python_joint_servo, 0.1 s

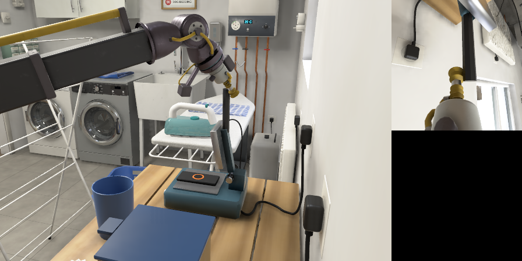R joints 46 104 172 174 0 -63 -15, 697 -663 301, 45 -46 -77, 55 82 -16, 40. Torso joints 655. Camera -76 -790 467, 91 26 -32, 28 -96 0
arm.servo_j([0.799, 1.807, 0.172, 0.174, 0.004, -1.108, -0.262])
arm.gripper.move(0.040)
torso.move(0.655)

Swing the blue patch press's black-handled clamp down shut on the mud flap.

arm.servo_j([0.762, 1.810, 0.158, 0.160, 0.006, -1.136, -0.259])
